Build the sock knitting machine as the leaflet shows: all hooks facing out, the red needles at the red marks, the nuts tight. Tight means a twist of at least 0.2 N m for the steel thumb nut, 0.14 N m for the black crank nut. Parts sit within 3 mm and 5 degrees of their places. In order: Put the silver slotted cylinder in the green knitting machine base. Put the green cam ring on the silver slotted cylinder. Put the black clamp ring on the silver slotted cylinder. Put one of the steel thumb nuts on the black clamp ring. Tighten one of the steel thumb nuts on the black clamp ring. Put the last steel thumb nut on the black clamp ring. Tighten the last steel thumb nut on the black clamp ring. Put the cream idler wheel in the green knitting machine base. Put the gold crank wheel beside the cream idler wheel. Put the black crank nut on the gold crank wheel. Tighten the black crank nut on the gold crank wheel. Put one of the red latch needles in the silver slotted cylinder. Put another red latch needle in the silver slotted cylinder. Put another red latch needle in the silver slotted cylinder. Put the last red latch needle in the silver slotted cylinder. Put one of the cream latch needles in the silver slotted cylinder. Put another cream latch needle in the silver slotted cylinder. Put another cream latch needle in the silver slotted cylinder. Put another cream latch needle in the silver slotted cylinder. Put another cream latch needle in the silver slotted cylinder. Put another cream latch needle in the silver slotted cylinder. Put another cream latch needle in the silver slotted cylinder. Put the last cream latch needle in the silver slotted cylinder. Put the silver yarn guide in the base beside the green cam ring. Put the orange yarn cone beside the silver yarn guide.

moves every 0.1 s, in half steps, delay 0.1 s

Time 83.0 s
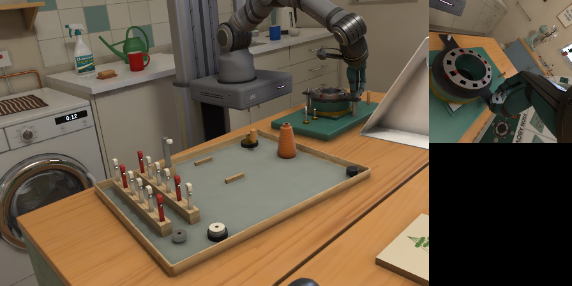C521 R592576526500600500566500575018t512523604i518555605m504553605e543504568

R498502498500646500500
R496502498500644500500
R496502498500644500500t502513497m500496499
R496502498500642500500
R496504498500638500500
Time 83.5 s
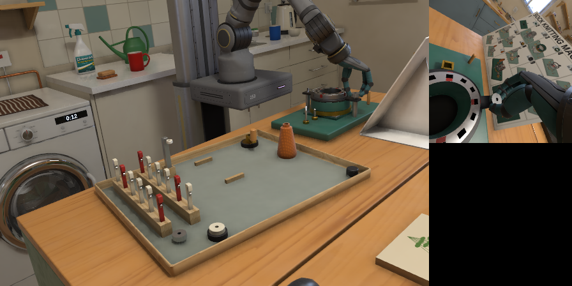C521 R592576526500600501599500488019t512522604i518554605m504553605e537487582

R496504498500632500500
R496506500500622500500
R498506500498612500500
R498506500498606502500
R498504498496614502500
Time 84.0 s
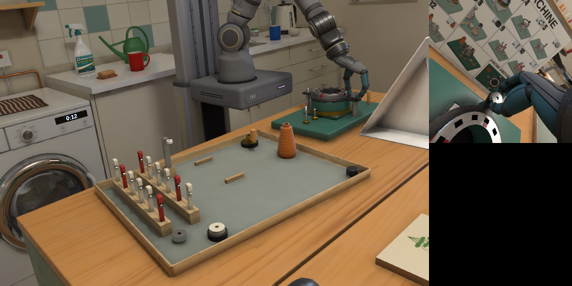C521 R591577527501600502556502417018t513524604i518556605m504554605e542483598

R502498500496624502500
R506490500492634502500t500509497i499488496
R508488498492640502500t501511497i499488497m500497499
R504490500494644504500
R502494500494644504500
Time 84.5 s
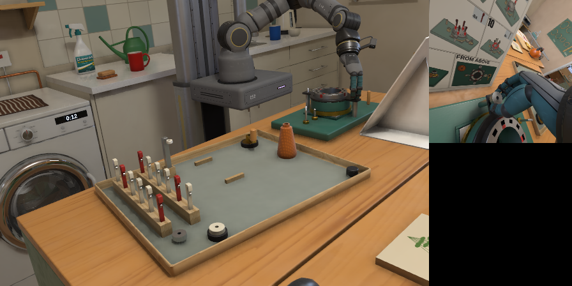C521 R591577527501600502475502403017t510523604i518555605m504551605e568508623

R502496500496644504500t505514496i499491497
R502496498498644504500e519572383
R502498498498644502500t507514496
R500498498500634504500t505510498i500493498m500497499
R500498498500596504500t501503500i500498500m500499500
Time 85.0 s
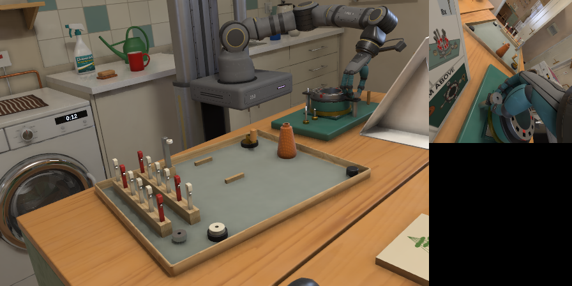C521 R592577527501600499406501465018t510524604i518555606m503553605e575528609

R498498496502556502500t500499500i500499500m500500499
Rt500498500i500501500m500501500
R498498498t501497500i500501500m500501500
Rt501498500i500502500m500502500
Rt502494500i500506499m501508499
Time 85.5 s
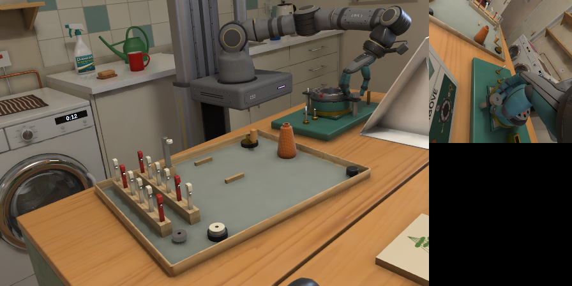C521 R592577526500600499400500498023t509520604i518557606m503554606e573530594

Rt502494500m501509499
Rt503496500m500506500
Rt502500500
hold
Rt501501500
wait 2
R500500500500456500500
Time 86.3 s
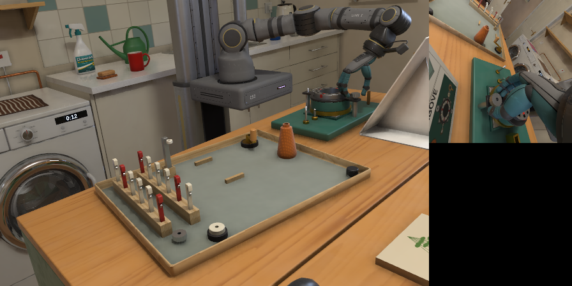C521 R592577526500600500400500498034t512516604i518563605m503563605e573530594

R500498500500414500500e518486603
R500498500500378500500
R498496500498364502500
R498498500498358502500
R496500502496356502500e472428610
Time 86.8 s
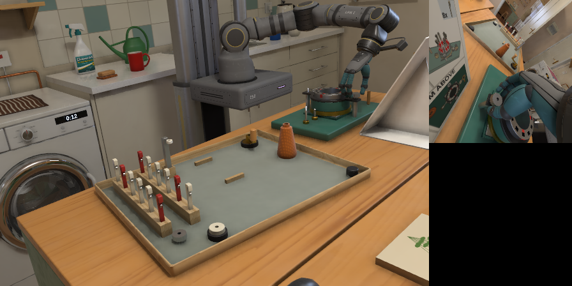C521 R592576526501600501414501449034t513516604i518563605m503563605e575526610

R496502502498356502500
R494504502496356500500
R494506500498356500500
R492508500498360500500
R496504502498372500500
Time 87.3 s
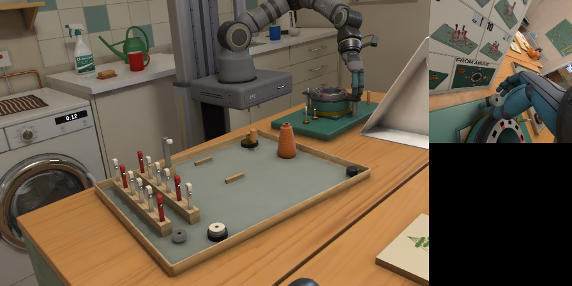C521 R592576527501600502493502400034t513516604i518563605m503563605e567506622

R500496502496386498500e354378358
R504488500496394496500
R504486498496394496500e385456384
R502486496496388496500e416484403
R502488496498378494500t499498501
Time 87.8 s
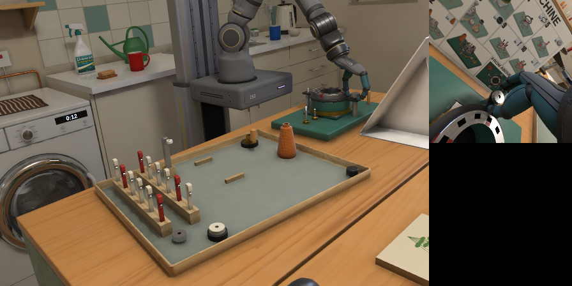C521 R591578527498600502566502425032t514518604i518563605m503563605e541483597

R504492496500370494500
R502496498502362494500
R500498498502358496500
R498500500502356498500
R496502498504356500500t500500499
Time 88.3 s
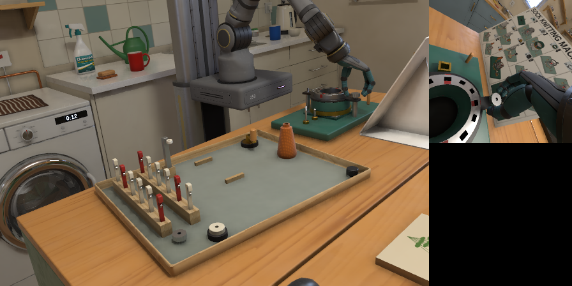C521 R592576526499600499600501501034t513516605i518563605m503563605e536487582

R496504498504356500500
R496504498504358500500e546608431
R496504498502358500500
R496506500500360502500m500499500
R496506500500386502500t500504500i500496500m500495500
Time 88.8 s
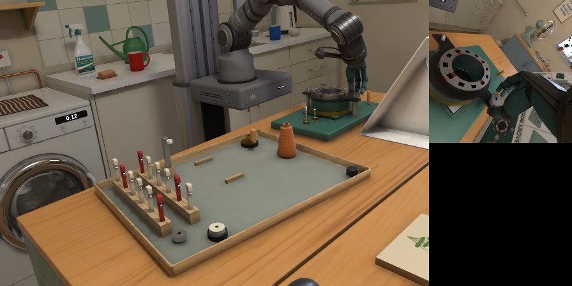C521 R592576526500600500556500583034t513516604i518563605m503563605e543505567

R498506502502426502500m500495500
R498506500t500504500i500496500m500494499
Rt500504500i500496500m500494499
Ri500496500m500495500
Rt500503500i500496500m500501500
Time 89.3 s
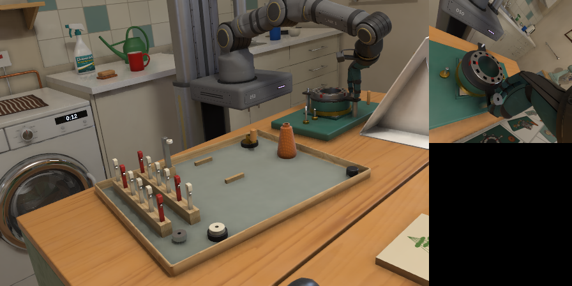C521 R591577526500600501508499600025t513520604i518558605m503556605e548519563

Rt500504500i500496500
Rt500501500i499500500m501498500
Rt500505499i500496499m501496499
R500502500t500508498i500494498m500495499
hold
Rt500509498i499494499m500495499
R500500500498526500500
R500500500498568500500
R500500500500606500500t500508498i500494498
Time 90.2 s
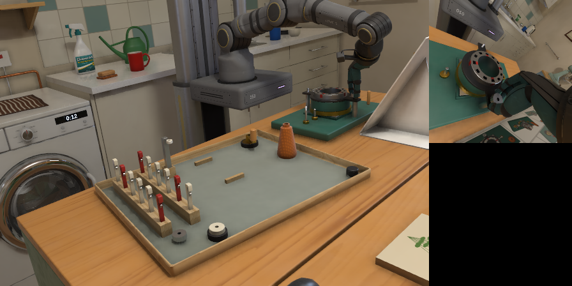C521 R591577526499600501510499600019t513523604i518555605m503555606e548519563

R500502500500630498500t500510497i500493497m500495498e454384543
R500502500500640498500t501511497i500492498m500494498
R500500498500644500500t501512497i499492498
R498500498500646500500
R498500498500644500500
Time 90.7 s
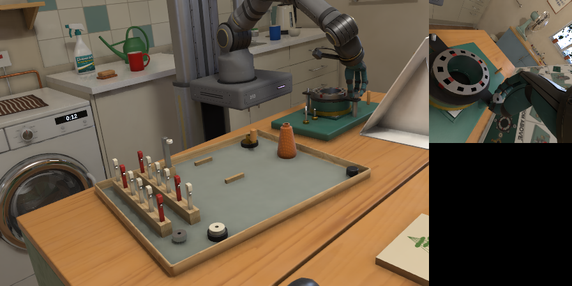C521 R592577527500600500578500563019t514523604i518554605m503554605e540498571

R498502498500644500500t499513496
R498502498500644500500
R496502496500640500500
R496502496498634500500
R496504496498626500500
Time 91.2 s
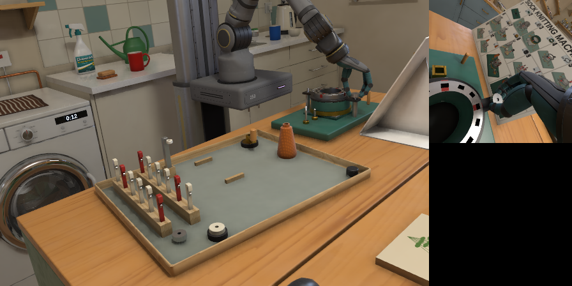C521 R592577527500600501596500471018t513523604i518554605m503554605e535484586

R496504496498618500500
R496506496498612500500
R496506496498616502500t499510497e637576649
R498500496496624502500
R500494496494634502500i499489497
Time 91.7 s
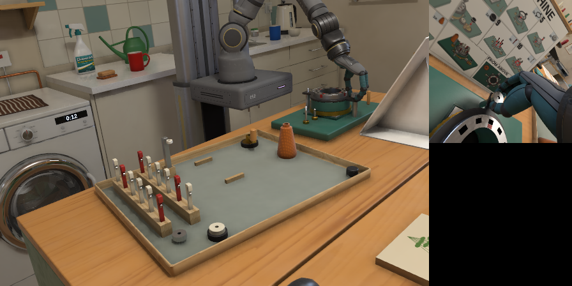C521 R591578527501600503546502411018t514525603i518557606m503554605e549486605

R502490498492640502500
R502492498494642502500
R500494500494644504500
R498498500496644504500t501513497i500492497
R498498500498644506500
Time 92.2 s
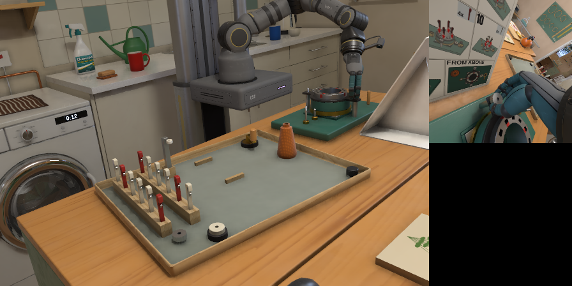C521 R592577526502600501457502410019t511523604i518554605m503553605e571515622

R496498500500644506500
R496500500502644504500t503512497
R496498500502618504500t502505499i499496499m500498499
R496498500502576504500t500499500i499500500m500499500
Rt500498500i500501500m500501500
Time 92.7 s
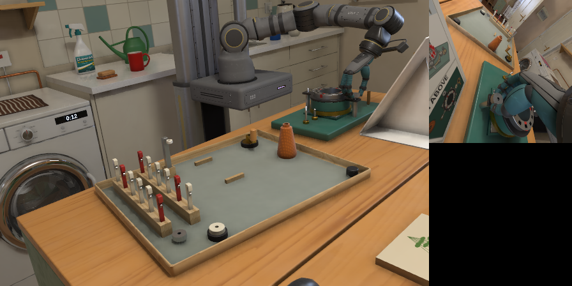C521 R592577526501600499402501481018t510523604i519555605m503554606e574528600

R496500502t500498500i500501500m500501500
Rt501498500i500502500m500502500
Rt501497500i500503500m500503500
Rt501494500i500506500m500507499
Rt501496500
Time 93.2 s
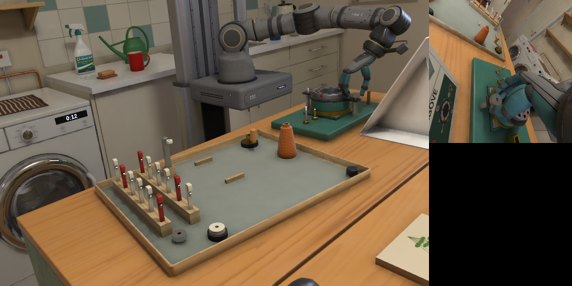C521 R592577526500600500400500497025t511520604i518558605m503557606e572529594

Rt502498500i499503500
Rm501502500
hold
hold
R500502500500492500500e505506512
R500500500500454500500e513498559
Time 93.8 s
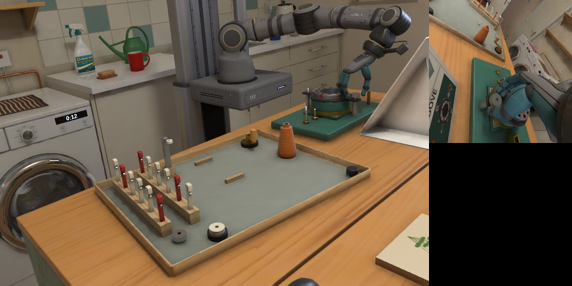C521 R592577526500600500400500497034t513516604i518562605m504563605e572529594

R500500500500410500500
R500498500498374500500
R498498502498356500500
R498498502498348502500e479432631
R496500502498346502500
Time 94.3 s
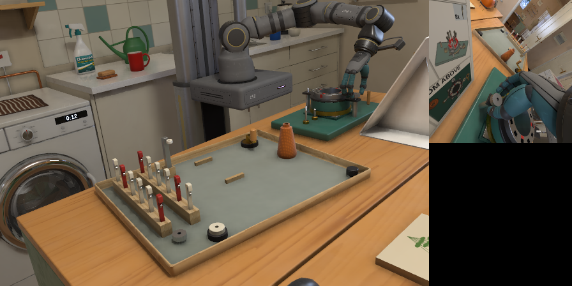C521 R592577526502600500422501437034t513516604i518562605m504563605e575525611

R496500500496344502500
R494504500498346500500
R494506502498354500500
R496508502498364500500
R500502502496376498500e354368358
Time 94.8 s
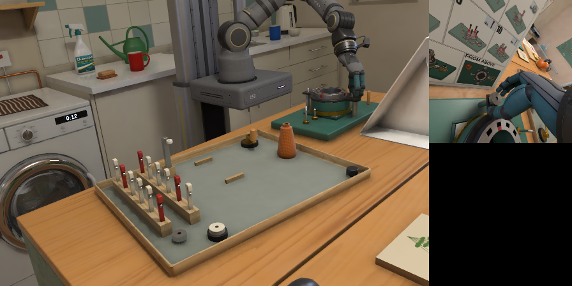C521 R591578527500600503512503401034t513516604i518562605m504563605e563500620

R504492502496390496500
R504488500494402496500
R504488498494404496500
R502488496496390496500t497498501
R502488496498372496500t497497501
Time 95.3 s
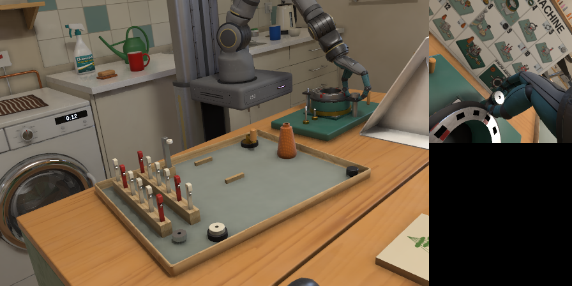C521 R591578527498600501574502433032t514518604i518562605m504563605e539482595

R504490496500356494500
R502494496502348494500t500499500
R500498498502346496500t501501500
R498500498502346498500
R496500498502346498500e542596420
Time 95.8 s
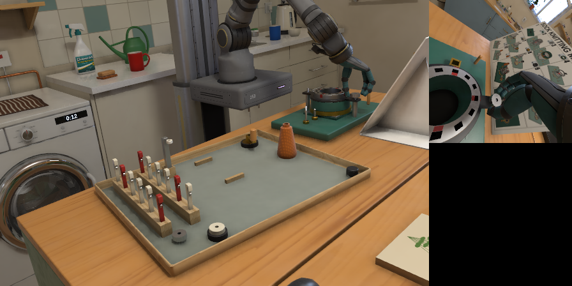C521 R592576527500600499598501522034t512515605i518562605m504563605e533488578

R494502498502346500500
R494504500502346500500
R496506500502354502500t500504499i500498500m500498500
R496506498502392502500t500506499i500495500m500495500
Rt500506500
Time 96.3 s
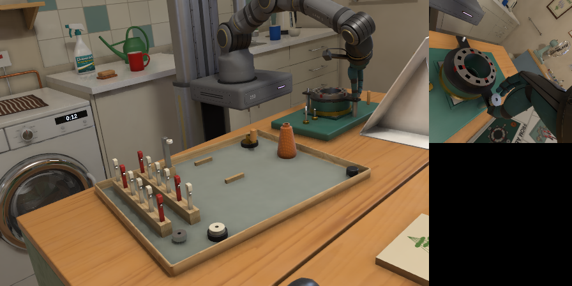C521 R592576526501600500532500595031t512518604i518561605m504562605e542508564

Ri500495500m500495500
Rt500503500i500495500m500495500
Rt500499500i500495500m500495500
Rt500499500i500501500m500495500
Rt501504499i500498499m500500499
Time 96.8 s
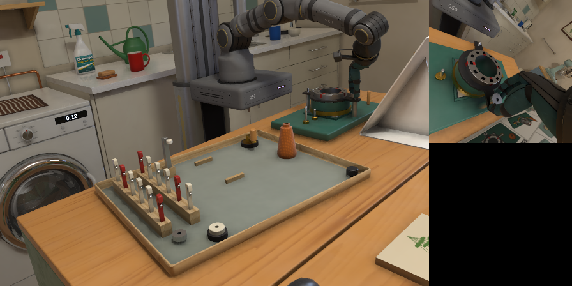C521 R592577526500600500515500599022t512521605i518556606m504555606e546516562

R500502498500508500500t501510498i500495498m500499499
R500504498500546500500t501512497i500493498
R500502500500590500500t501510498m500498499
R500502500500626500500m500497499
R500502500500644500500e447382553
R500502500500652500500
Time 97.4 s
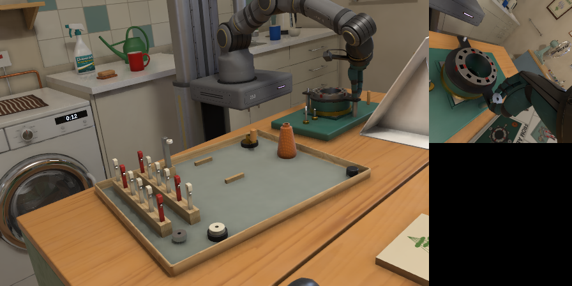C521 R592577526500600500548500588019t513523604i518555605m504555605e541507564

R500502498500654500500t501511497i499492498
R498502498500654500500t501513496
R498502500500654500500t501514496i499492498
R498502500500654500500
R496504500500650500500
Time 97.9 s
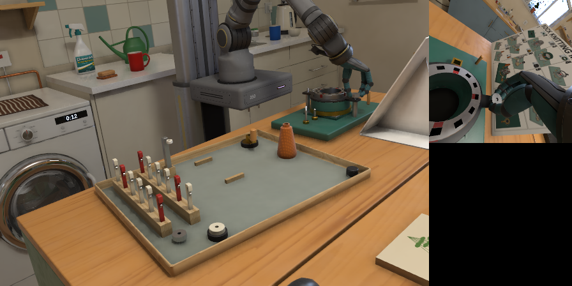C521 R592577527500600501600500504019t513523604i518554605m503554605e533488579

R496504500498636500500
R496504500498618500500
R498504498498604500500
R500506498498600500500t502510497i499489497m500495499e607534616
R500504498498602502500
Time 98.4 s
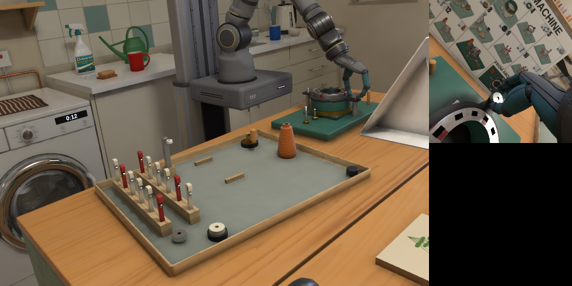C521 R591577527500600502566501425018t512525604i518556605m503556605e539482596

R500502496496610502500
R500498498496622504500
R500498498494636504500
R502498500494646504500t498511497m501498499
R500500500494652504500
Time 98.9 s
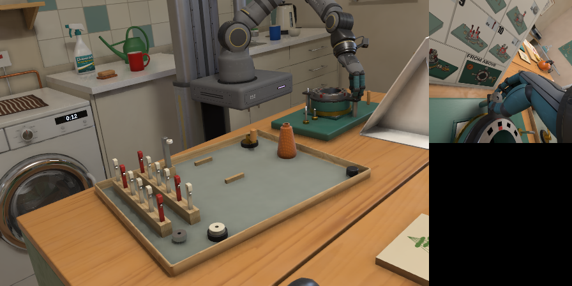C521 R592577527502600503496503400018t515524604i519555605m503553605e563500619

R500500502496654506500
R498502502498654506500
R498502502500654506500
R496502502500646506500t502509498i499493498m500497499
R496502502502608506500t501503500i500498500m500499500
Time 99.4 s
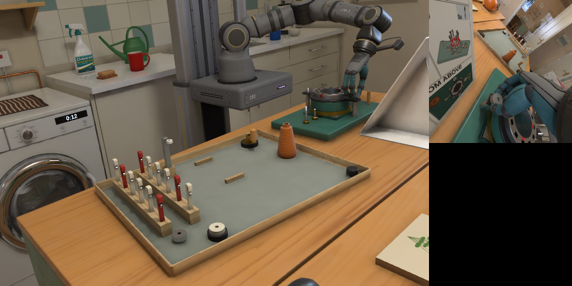C521 R592577526502600499413502452019t510524604i519555605m504555605e574523610

R496502502502564506500t501499500i500501500m500500499
R496502504t501498500i500501500m500501500
Rt501498500i500502500m500502500
Rt500498500i500502500m500503500
Rt500495500i500506500m500506500
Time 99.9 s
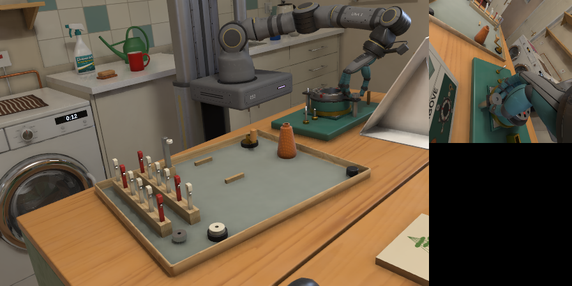C521 R592577527500600499400500497023t511521604i519557606m504556605e572528594

Rt501495500i499505500
hold
hold
Rt501500500m500501500
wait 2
R500500500500454498500e513490557
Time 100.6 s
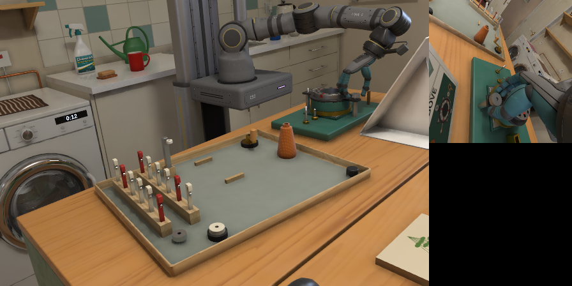C521 R592577527499600500400499498034t512516604i518562606m503562605e572528594

R500498500500408498500
R500496500500370500500
R498496500498352502500
R496498500498346502500e475426628
R496500502498344502500
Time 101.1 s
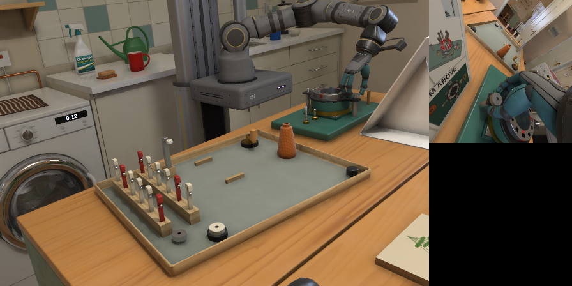C521 R592577527501600500416501446034t512516604i518562606m503563605e574523611

R496502502498346502500
R496504500496348502500
R496504500496362500500
R498504502498376500500
R498502502498390498500
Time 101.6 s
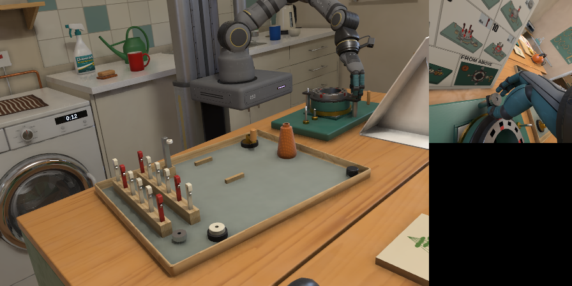C521 R592577527500600502502502400034t512516604i518562606m503563605e562499619

R502496502498400498500
R502490500498410496500
R504490498496414496500
R502490496498414496500t498498500e407486405
R502490496498398496500t498498501e423502410
